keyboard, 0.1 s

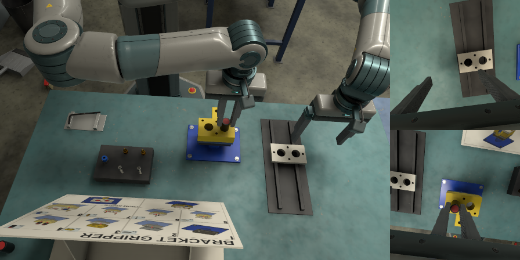R 104 624 401, 0 100 0, -100 0 4, 23. L 363 673 381, 0 100 0, -100 0 5, 116. Base. Camera 756, 3 86 51, 100 -3 0

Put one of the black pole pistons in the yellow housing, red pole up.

R> f5 x23
